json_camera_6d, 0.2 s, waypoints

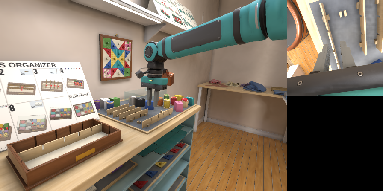R 39 37 687, -6 98 21, -79 -18 59, 22. Camera 1136, 4 -97 -22
{"arm": {"position": [0.039, 0.037, 0.687], "rotation": [-0.614, 0.124, -0.780, -0.787, -0.176, 0.591], "gripper": 0.022}}

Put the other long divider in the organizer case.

{"arm": {"position": [0.073, 0.044, 0.716], "rotation": [-0.609, 0.060, -0.791, -0.787, -0.174, 0.592], "gripper": 0.023}}
